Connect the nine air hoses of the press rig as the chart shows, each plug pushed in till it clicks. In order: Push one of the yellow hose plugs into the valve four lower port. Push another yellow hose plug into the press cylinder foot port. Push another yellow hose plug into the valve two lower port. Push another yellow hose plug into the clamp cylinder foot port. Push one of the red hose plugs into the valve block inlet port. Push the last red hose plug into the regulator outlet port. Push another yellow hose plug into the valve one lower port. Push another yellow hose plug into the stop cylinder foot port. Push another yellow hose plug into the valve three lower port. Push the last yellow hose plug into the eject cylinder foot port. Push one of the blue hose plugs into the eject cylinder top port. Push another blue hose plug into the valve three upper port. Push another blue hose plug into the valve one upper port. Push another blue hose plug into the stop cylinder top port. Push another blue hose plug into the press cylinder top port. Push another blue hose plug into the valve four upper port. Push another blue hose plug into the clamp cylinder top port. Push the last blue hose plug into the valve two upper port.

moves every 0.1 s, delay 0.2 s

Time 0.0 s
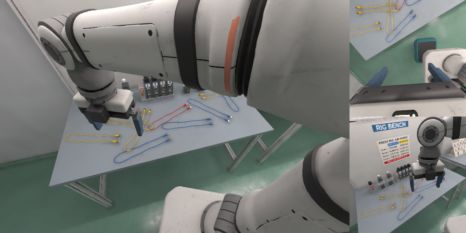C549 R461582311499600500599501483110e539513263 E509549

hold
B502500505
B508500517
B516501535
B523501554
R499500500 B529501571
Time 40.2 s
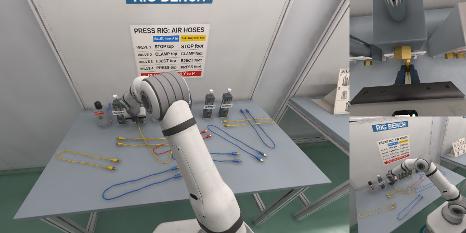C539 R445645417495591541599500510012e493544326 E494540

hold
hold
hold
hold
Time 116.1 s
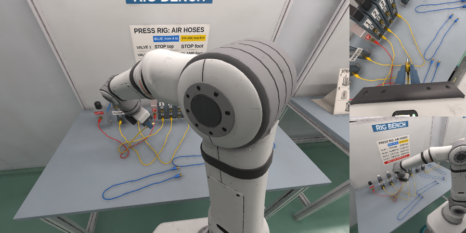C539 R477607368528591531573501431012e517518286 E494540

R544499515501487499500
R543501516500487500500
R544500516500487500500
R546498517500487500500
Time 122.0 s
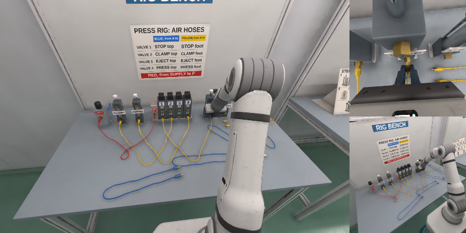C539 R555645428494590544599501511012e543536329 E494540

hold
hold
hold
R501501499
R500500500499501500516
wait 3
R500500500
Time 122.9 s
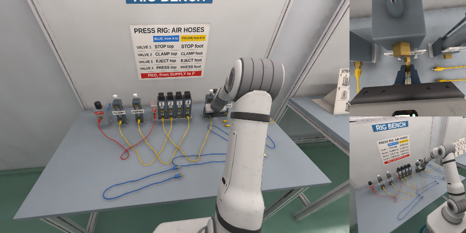C539 R555645428495590543600501510022e543536329 E494540

hold
hold
hold
R501492495
R502484490500499500500
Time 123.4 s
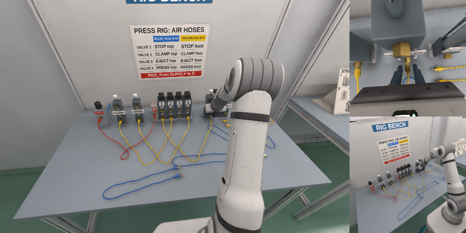C539 R555646428495590543600501510028e543536329 E494540

R504479483500495500500
R508480479500491500500
R511486480500486500500
R512492485500483500500
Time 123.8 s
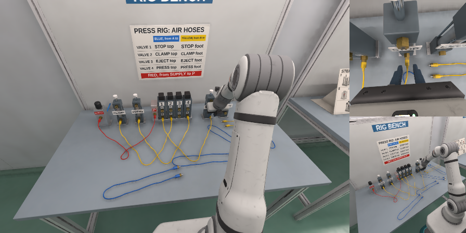C539 R557638421492590542599501517028e544531322 E494540

R513496490499482500500
R513497491499482500500
R512498492500481500500
R511498493500481500500
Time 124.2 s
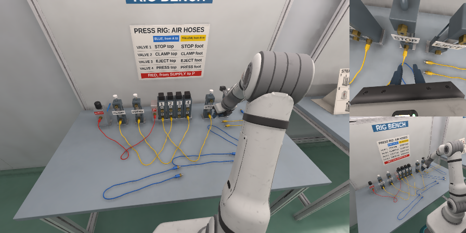C539 R562635416481590538591501542028e548531319 E494540

R511499495499482499500
R512499497500482499500
R513501498500482500500
R512502498500482500500
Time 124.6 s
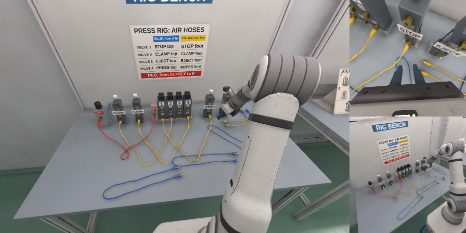C539 R567635414472591532576501565028e553533321 E494540

R511501499500482500500
R510501500500482500500
R511504501500482500500
R511506501500482500500
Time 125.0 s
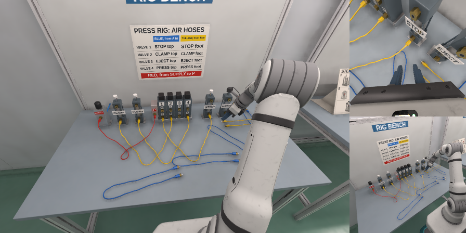C539 R571635414464591523555501583028e558537325 E494540

R511508502500482500500
R511510503500482500500
R511512504500482500500
R511514504500482500500
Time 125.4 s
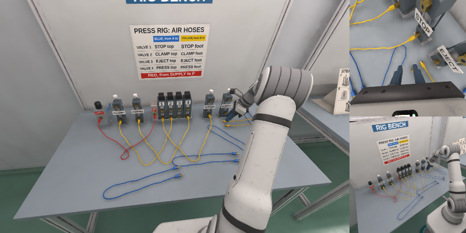C539 R576639415459591512530501595028e563544332 E494540

R511515505500482500500
R510516505500482500500
R509514506500485500500
R508511505500488499500
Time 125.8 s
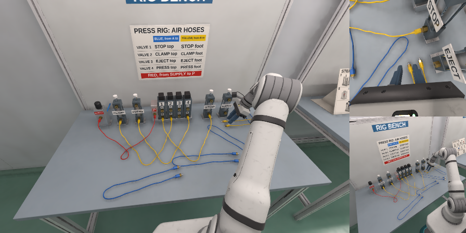C539 R580645417457590500503501600028e568554339 E494540

R506507504500492499500
R503505502500495500500
hold
R501500500500499500500
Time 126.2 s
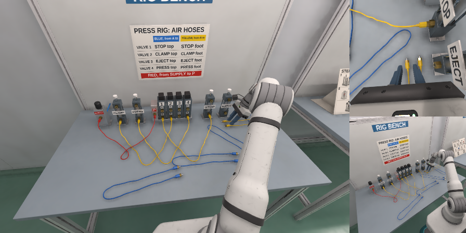C539 R583649418458591495489501599028e569560344 E494540

hold
R500500500
hold
hold
hold
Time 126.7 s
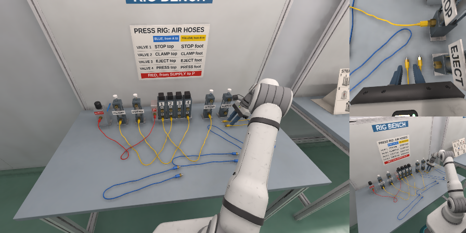C539 R583649419458591494489501599028e570560344 E494540

R500502500
R499505500
R497510499
R496513499
R496512500
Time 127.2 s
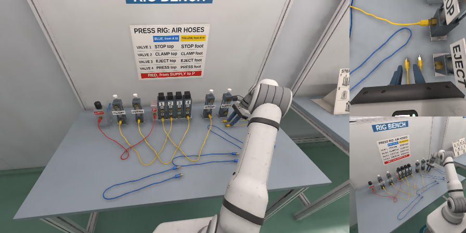C539 R583651418458591494489501599028e570561344 E494540

R497509500
R498505500
R499502499
R499501499500500500472
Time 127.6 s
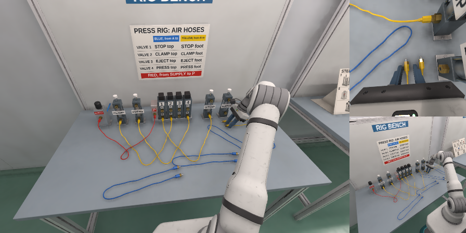C539 R581656418458591494489501599028e569562345 E494540

hold
R499501500
hold
hold
